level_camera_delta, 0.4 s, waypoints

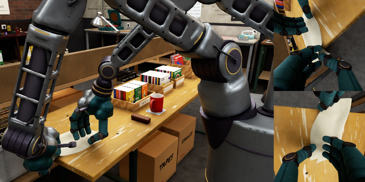R -217 540 933, -33 94 14, -77 -35 54, 25, tips 0 -28 232, 37 25 235, 0 25 234, -37 25 235. L -347 545 797, -15 64 75, 12 77 -63, 0, tips 0 13 231, 37 -3 232, 0 -16 236, -37 -1 232. Camera 580, 0 33 94, 100 -1 0

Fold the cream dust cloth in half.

R500502500500500500501t500500500i500501500m500501500r500500500 L500500500t500490496i500500500m500513495r500499500
